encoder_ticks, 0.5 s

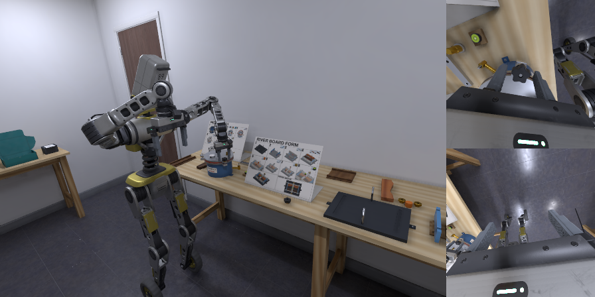R joints 111 32 -80 70 -79 115 -137, 499 -199 437, 0 0 -100, 0 -100 0, 110. L joints 22 101 -45 136 -99 67 -170, 258 358 145, 0 0 -100, -51 -86 0, 54. Torso joints 470. Base. Camera 1178 -689 699, -62 71 -33, 77 64 -9
3308,2407,1137,2850,1146,3358,488,110,2297,3197,1538,3590,921,2812,116,54,470,0,0,2048

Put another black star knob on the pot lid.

3303,2409,1136,2856,1145,3353,490,110,2384,3190,1571,3587,1001,2904,167,54,474,0,0,2048
